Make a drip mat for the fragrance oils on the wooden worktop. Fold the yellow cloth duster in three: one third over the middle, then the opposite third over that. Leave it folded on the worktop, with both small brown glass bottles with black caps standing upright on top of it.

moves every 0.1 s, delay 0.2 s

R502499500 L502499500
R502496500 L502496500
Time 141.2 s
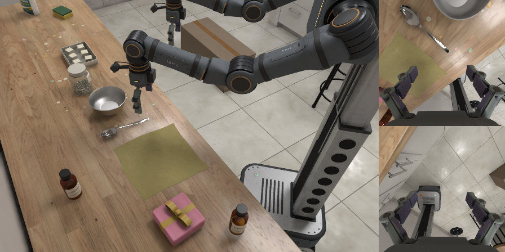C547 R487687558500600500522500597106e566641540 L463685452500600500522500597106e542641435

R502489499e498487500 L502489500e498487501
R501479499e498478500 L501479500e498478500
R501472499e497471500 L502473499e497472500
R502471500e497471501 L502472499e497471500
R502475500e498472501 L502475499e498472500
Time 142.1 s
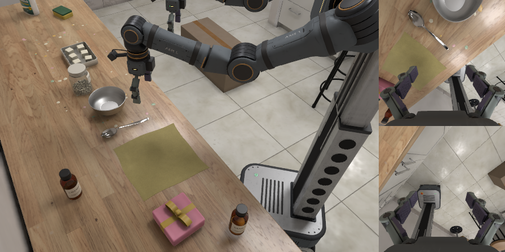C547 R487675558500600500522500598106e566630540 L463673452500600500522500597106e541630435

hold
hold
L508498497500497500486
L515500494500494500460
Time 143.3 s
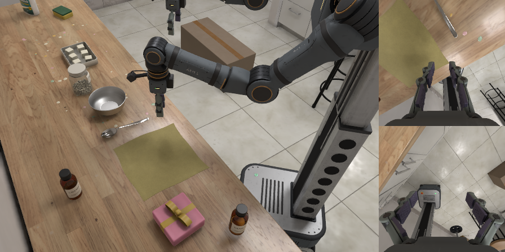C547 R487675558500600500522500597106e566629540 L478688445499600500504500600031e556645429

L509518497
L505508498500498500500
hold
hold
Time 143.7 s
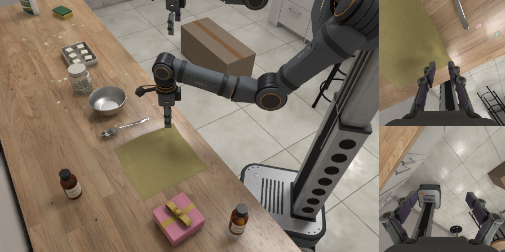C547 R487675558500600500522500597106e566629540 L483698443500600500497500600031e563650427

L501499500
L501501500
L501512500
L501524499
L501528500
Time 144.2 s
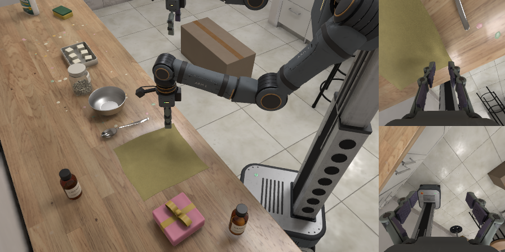C547 R487675558500600500522500598106e566629540 L483698443500600500497500600031e563650426

L501522501
L501512501
L502505499500500501490
L502501497
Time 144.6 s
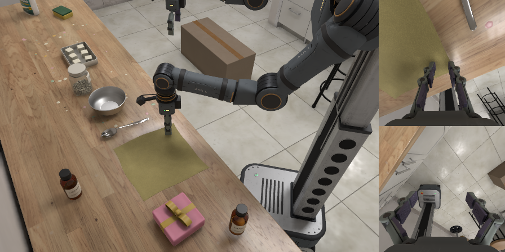C547 R487675558500600500522500598106e566629540 L483707443500600500497500600031e563651427

L502501495500500500490
L502501494500500500490
L501501493500500500490
L501502493500500500490
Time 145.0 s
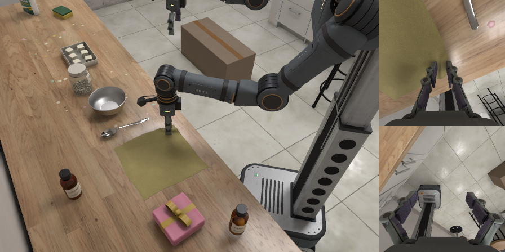C547 R487675558500600500522500597106e566629540 L483708443500600500497500600021e564651426

R501499499 L501502493500500500492
L502501493499500500495
L502502493499500500495
L502501495499500500495
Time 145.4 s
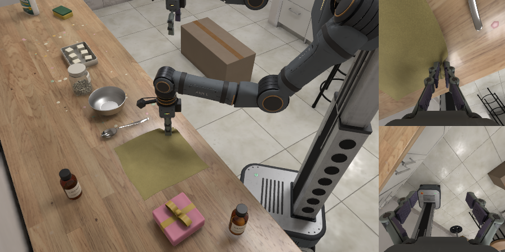C547 R487675558500600500522500597106e566629540 L483708441499600501497499600011e564651425

hold
hold
hold
hold
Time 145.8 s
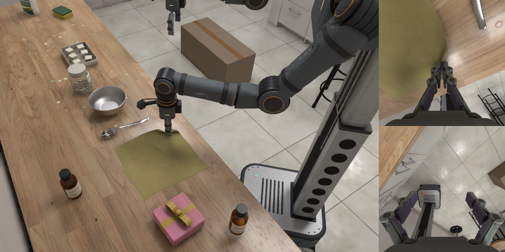C547 R487675558500600500522500597106e566629540 L483709440499600500497500600002e564651424

L501501499
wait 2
L501485486506500503500
L499471473512500507500
L494463460517500510500
L493467455518501511500
L500480452518501511500
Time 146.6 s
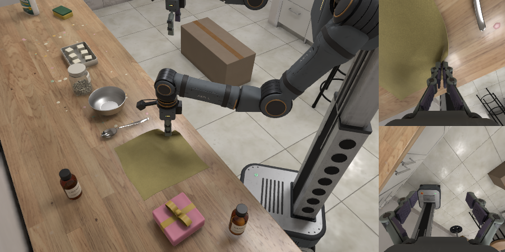C547 R486675559500600500522500598106e566629540 L483705436496600506496494600002e566652418

L512492454518500511500
L532504468518500511500
L548510486518500512500
L550519507519500511500
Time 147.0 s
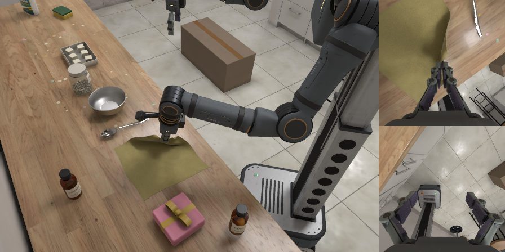C547 R487675558500600500522500598106e566629540 L482697420483595527499473596002e573649392

L541523518518500510500
L524518516513500507500
L510509509
hold
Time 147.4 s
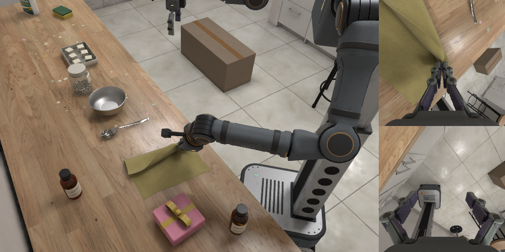C547 R487674558500600500522500597106e566629540 L498703418471584547504452588002e593644373

hold
hold
L503498500
hold
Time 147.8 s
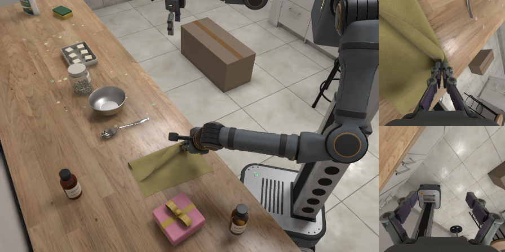C547 R486675558500600500522500598106e565629540 L500706421468580551506448585002e596644373

hold
hold
L500497501500500500514
L501496500500500500516
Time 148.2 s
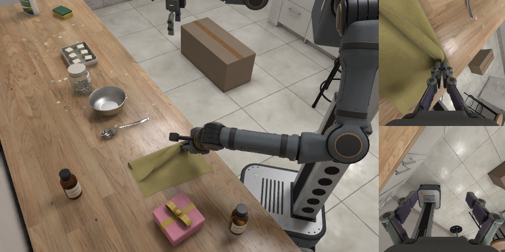C547 R487675558500600500522500598106e566629540 L500706420468580551506448585002e596643372

L503495497
L507495493500500500517
L510493487
L513490481500500501503
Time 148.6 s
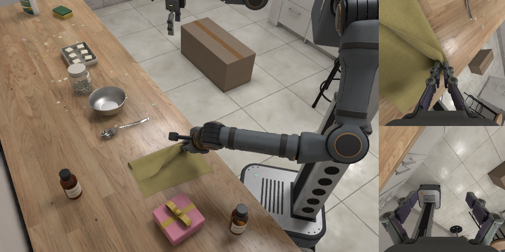C547 R487675558500600500522500597106e566629540 L500705420468580551506448585011e596643372

L513482481
L512475483499500500500
L508472488497495497500
L506476492495490495500
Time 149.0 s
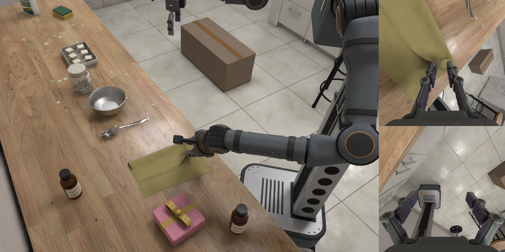C547 R487675558500600500522500597106e566629540 L504702414468580551506448585024e597633362

L505483495494485493500
L505489496493484493503
L506492495493483492500
L506494493492482492504
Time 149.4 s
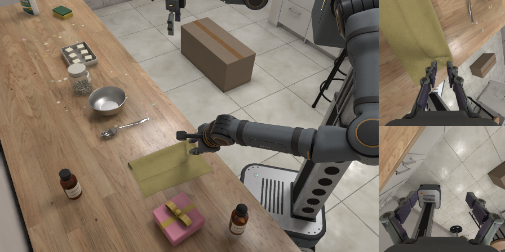C547 R487675558500600500522500598106e565629540 L506693410467584543494452588024e593616353

L506496491492481492500
L506497491491481493500
L506499491491481493500
L506500491491482492503
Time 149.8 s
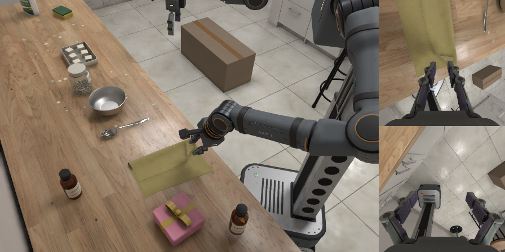C547 R487675558500600500522500597106e566629540 L507692408468591528471463588028e592615352

L507502491492482492500
L507503492492482492500
L507505492492482492500
L507506493491482492500
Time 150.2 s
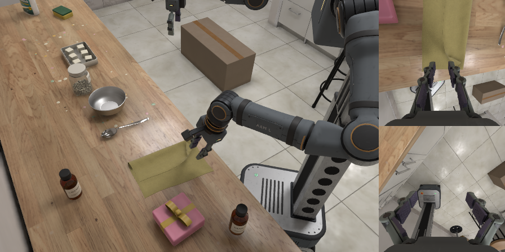C547 R487675558500600500522500598106e566629540 L509692405472595511448475582031e594625357

L506507494491482492500
L506507496491482492500
L505508497493484493500
L505509499494488494500
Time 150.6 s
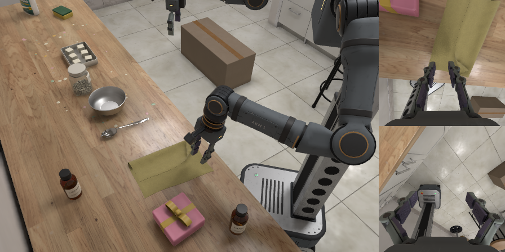C547 R487675558500600500522500598106e566629540 L510694402481598496429489570031e595639368

L504507499496493496500
hold
hold
hold
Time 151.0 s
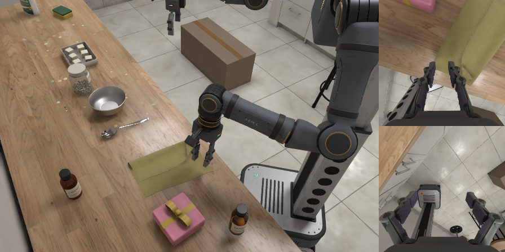C547 R487675558500600500522500597106e566629540 L511698401490598486418499558031e593648379

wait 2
L501498501
hold
L502498500
hold
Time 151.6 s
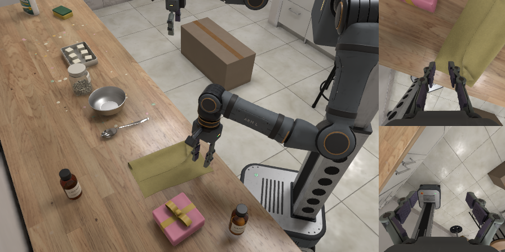C547 R487675558500600500522500597106e566629540 L512698401490598485418500557031e593649380

hold
hold
L502512500503500499500
L502525500505500497500
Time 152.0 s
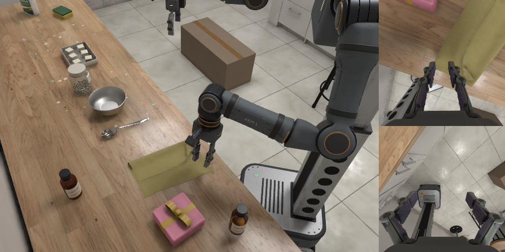C547 R487675558500600500522500597106e566629540 L512698401490598485418500557031e593648379

L503529499
L503522499
L502512500
L501505501500500500490
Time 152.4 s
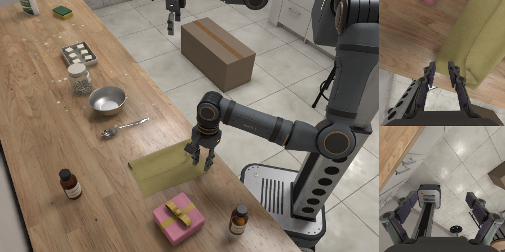C547 R487675558500600500522500598106e566629540 L512705400493599490418500557031e594649381

L499501503
L497499503500500500490
L496500503500500500490
L496500503500500500490
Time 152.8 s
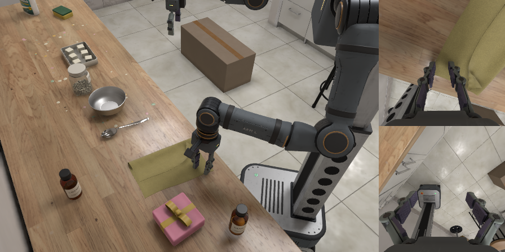C547 R487674558500600500522500598106e566629540 L512708401493599490418500557029e594650382

L497500503500500501490
L497500503500500501492
L497500503500500501495
L497500503500500500495
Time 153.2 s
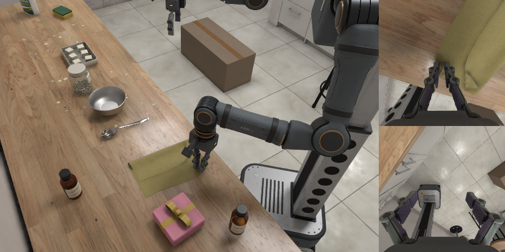C547 R487675558500600500522500598106e566629540 L510708402493599490418500557011e593652385

L498500502500500500495
hold
L501499501500500500495
hold
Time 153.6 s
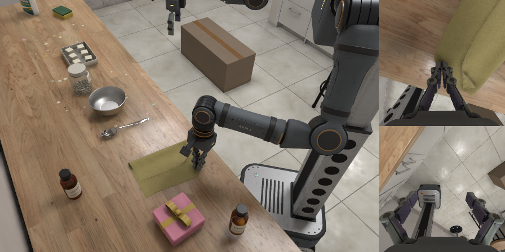C547 R487675558500600500522500597106e566629540 L509708402493599490418500557002e592652386

hold
hold
hold
hold
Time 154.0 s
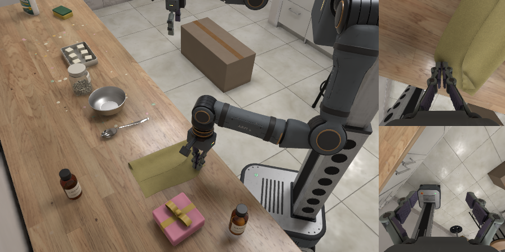C547 R487675558500600500522500597106e566629540 L509708403493599490418500557002e592652387

L490484506495500498500
L479469511489500495500
L465462514485500493500
L459467515483499492500
L461479523483499492500
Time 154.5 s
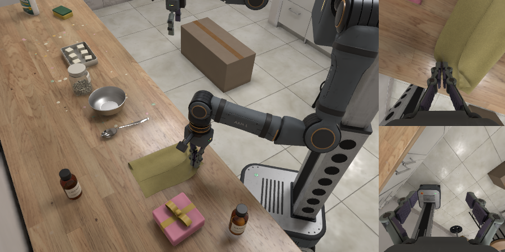C547 R487674558500600500522500597106e566629540 L506704404495599485418505557002e587654392

L470491533483500493500
L494502544483501493500
L516509548483501494500
L532517539484501494500
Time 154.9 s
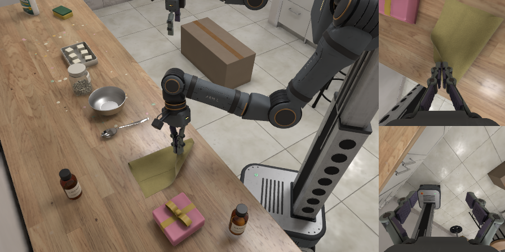C547 R486675558500600500522500598106e566629540 L492696411506594466419524553001e569653415

L536523524485501493500
L526518510490500495500
L513510503495500497500
hold
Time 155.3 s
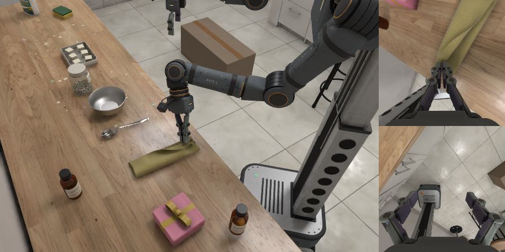C547 R487675558500600500522500597106e566629540 L500702425512585448422541548001e572654434

hold
hold
hold
L501497499500500500515
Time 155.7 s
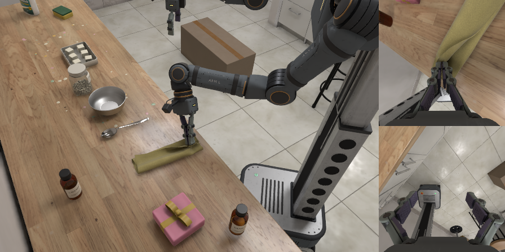C547 R487675558500600500522500597106e566629540 L502705426514582444423545546001e573654436

L501496500500500500516
L499496503
L497496507500500500511
L494494514
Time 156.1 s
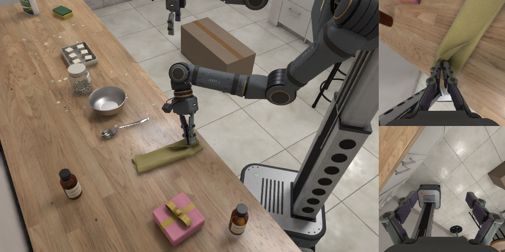C547 R487675558500600500522500597106e566629540 L502704426514582444423545546009e573654436

L492490520500500500503
L492481521
L492473517500500501503
L489468506499504505500
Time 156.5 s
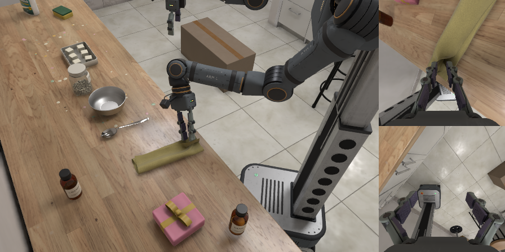C547 R487675558500600500522500598106e566629540 L501703429515582444423545546022e571652439

L484467494499508509505
L477469483498512512500
L471472475498513514506
L463474469497514515500
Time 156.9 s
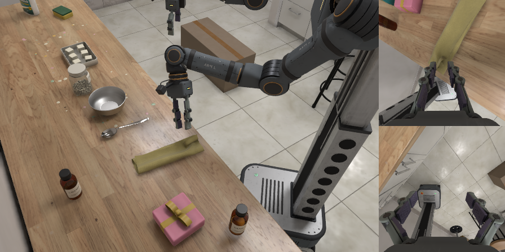C547 R487675558500600500522500598106e566629540 L496692434508582443423541549031e570651443

L458474465497514516507
L456475463497514515500
L455476462498514515508
L454477462498513515500
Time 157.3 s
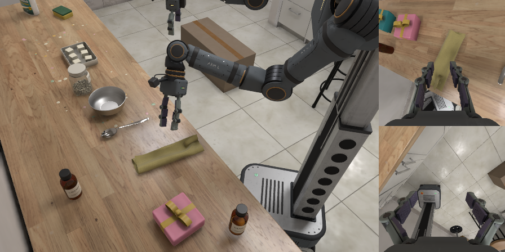C547 R487675558500600500522500597106e566629540 L483682424484580442426529561042e570652438

L454477462498513514507
L453478462498513514500
L453479462498513514506
L453481462498513514500
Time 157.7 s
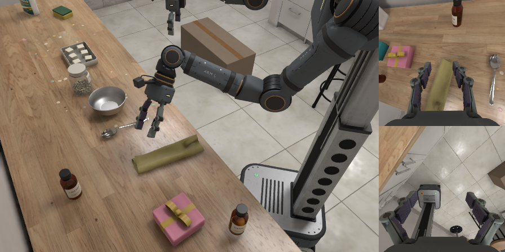C547 R487675558500600500522500597106e566629540 L468676413464575444432520570052e566652425

L453481463498514515500
L453482463498514515500
L454484464498515516500
L457487467498515517500
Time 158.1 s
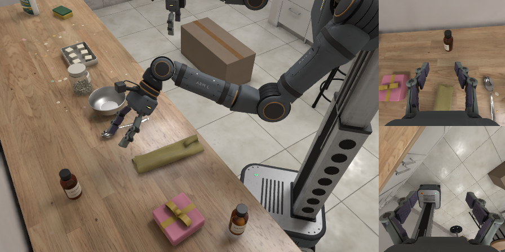C547 R487675558500600500522500598106e566629540 L449668398442564450442510581061e561649412

L462491472498515517500
L469495478499513514500
L476499484499510510500
L486500491
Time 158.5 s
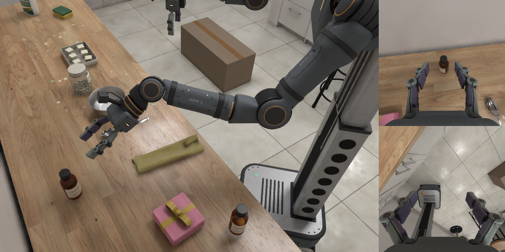C547 R487675558500600500522500598106e566629540 L432664386423550461456503590061e558644402

hold
L501498500500501501500
hold
L502499500500500501500
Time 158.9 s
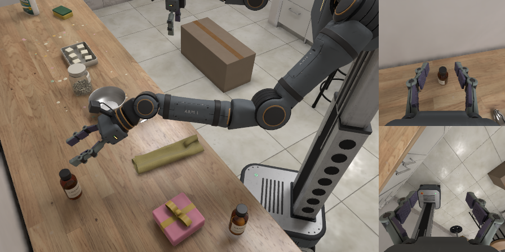C547 R487675558500600500522500597106e566629540 L425664381416543468464500593061e555641399

L502499500
hold
hold
R502504501e498502500 L502503501e497503503
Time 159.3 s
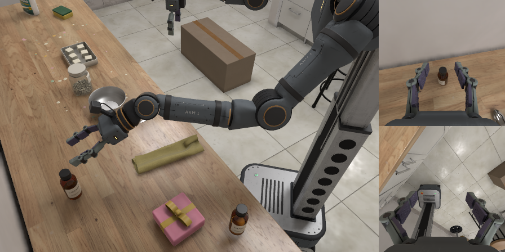C547 R487675558500600500522500598106e566629540 L425664381415542468465500594061e556641399

R502512501e498510500 L502512501e497511503
R502522500e498518500 L502521501e497519503
R502527500e498522500 L501526500e497523503
R501526500e498523500 L501525500e497523502
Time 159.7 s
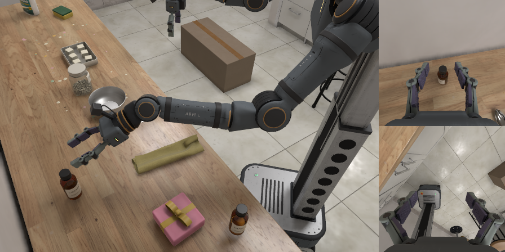C547 R487677558500600500522500598106e566631540 L426667381415542468465500593061e556643399

R501521501e498521501 L501520500e497523502
R502511501e498513501 L502510501e497515501
hold
hold
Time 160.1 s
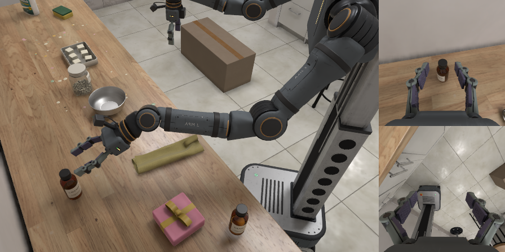C547 R486687558500600500522500598106e566639540 L425676381415542468465500593061e556652399

L502499500
R502500500
hold
L501499501500500500497
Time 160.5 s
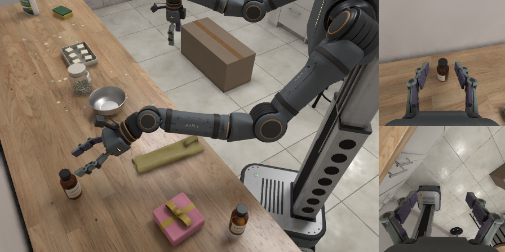C547 R487687558500600500522500598106e566641540 L426676381415542468465500593061e556654399

L493506497
L482514493500500500491
L477518492
L478517493500500500493
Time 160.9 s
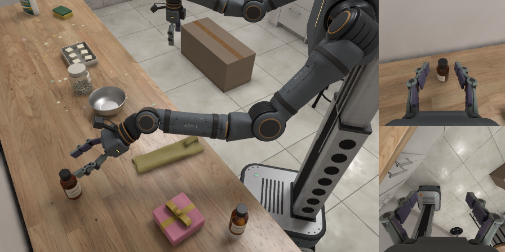C547 R487687558500600500522500597106e566641540 L424677380415542468464500593058e555653400

L485513496
L491507498
L498502499
L501499500
